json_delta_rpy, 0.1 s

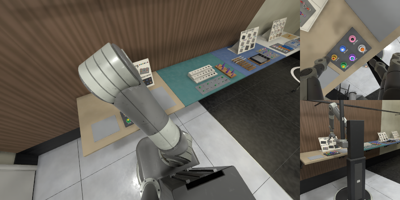R 494 120 181, -1 0 -100, -60 -80 0, 120, tips 0 -73 176, 30 122 160, 0 70 178, -30 124 157. Base. Camera 9 137 870, 55 -16 -82, -28 -96 0

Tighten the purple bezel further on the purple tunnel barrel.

{"done": true}
